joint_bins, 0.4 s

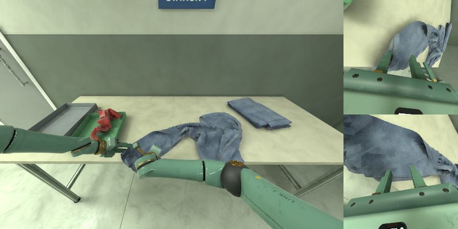R joints 60 -4 -90 78 33 -94 -121, 522 99 856, 75 5 -66, 58 -53 62, 44. L joints 103 47 -148 89 -132 -21 117, 543 249 862, 44 -62 -65, 7 -70 71, 44. Torso joints 343. Base. Head 0 37. Camera 151 0 1393, 80 0 -60, 0 -100 0

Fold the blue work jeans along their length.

119 136 140 171 139 83 142 116 145 152 125 143 74 129 169 114 128 128 128 128 128 128
